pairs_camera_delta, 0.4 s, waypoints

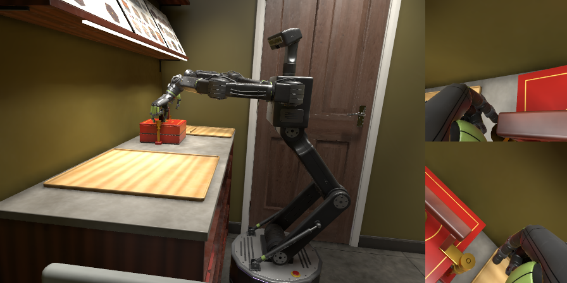R -247 -210 1661, -4 98 21, -99 -2 -11, 22, tips 15 21 124, 16 73 125, 6 43 74, -10 40 66, -21 39 59. L -278 -112 1402, -4 98 22, 89 -6 46, 22, tips 15 -21 124, 15 -73 125, 6 -44 74, -10 -41 66, -21 -39 60. Base. Camera 1196, 4 -98 -22

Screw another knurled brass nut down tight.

R: position x=+0 y=+0 z=+0 grip=+1 thumb thumb_x=+0 thumb_y=+0 thumb_z=+0 index index_x=+0 index_y=+0 index_z=+0 middle middle_x=+0 middle_y=+0 middle_z=+0 ring ring_x=+0 ring_y=+0 ring_z=-1 little little_x=+0 little_y=+0 little_z=+0 | L: position x=-1 y=+1 z=-1 grip=-4 thumb thumb_x=+0 thumb_y=-5 thumb_z=+0 index index_x=+0 index_y=+5 index_z=+0 middle middle_x=+0 middle_y=+0 middle_z=+0 ring ring_x=+0 ring_y=+0 ring_z=-1 little little_x=+0 little_y=+0 little_z=+0 | base forward=+0 left=+0 turn_left=+0.0
